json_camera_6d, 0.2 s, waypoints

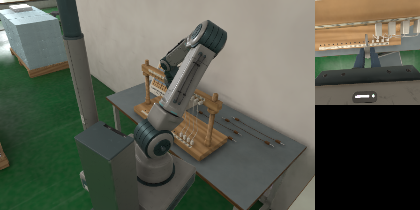R 109 -51 1246, 24 69 69, 64 42 -64, 13. Base. Camera 977, 0 -83 -55
{"arm": {"position": [0.109, -0.051, 1.246], "rotation": [0.731, -0.592, 0.339, 0.640, 0.422, -0.642], "gripper": 0.013}, "base": [0.000, 0.000, 0.000]}

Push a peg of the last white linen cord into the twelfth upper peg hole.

{"arm": {"position": [0.109, -0.051, 1.246], "rotation": [0.731, -0.593, 0.339, 0.640, 0.422, -0.642], "gripper": 0.000}, "base": [0.000, 0.000, 0.000]}
